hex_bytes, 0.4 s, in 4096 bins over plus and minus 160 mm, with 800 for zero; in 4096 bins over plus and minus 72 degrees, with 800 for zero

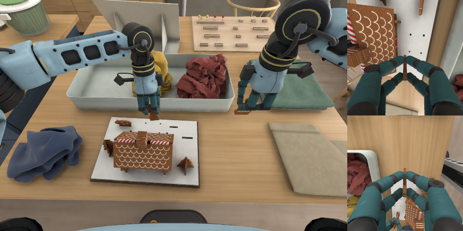R 201 339 274, 0 100 0, 0 0 -100, 0, tips 19 -9 131, 19 8 131, -19 8 130, -19 -8 131. L -73 429 322, 7 96 -26, 4 26 97, 0, tips 19 8 130, 19 -9 130, -19 -8 131, -19 8 130. Base. Head 0 55. Camera 580, 0 82 57, 100 0 0

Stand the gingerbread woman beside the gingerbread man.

80A7FE803800800800FFF8008008008008008008008008008008008005D89A0A758717D980DFFF800800800800800800800800800800800800800800800800800
